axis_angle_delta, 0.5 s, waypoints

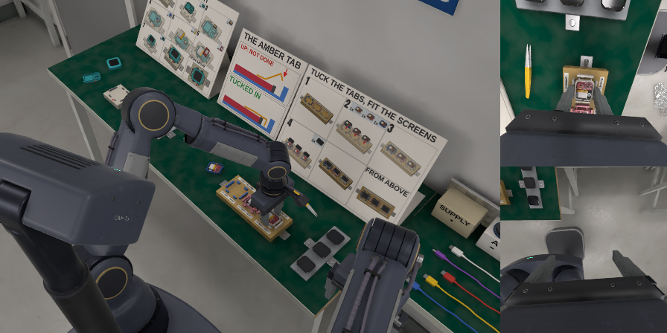R 302 -255 284, 0 0 -100, 0 -100 0, 110. L 492 92 39, 0 0 -100, -100 8 0, 37. Camera -81 -337 1085, 48 43 -76, 66 -75 0

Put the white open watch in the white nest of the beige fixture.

right position: 0.0 0.0 0.0; rotation: -0.80 -0.24 0.54 0.1
left position: 0.0 0.0 -0.2; rotation: 0.42 0.90 0.08 0.4; gripper: 4.8
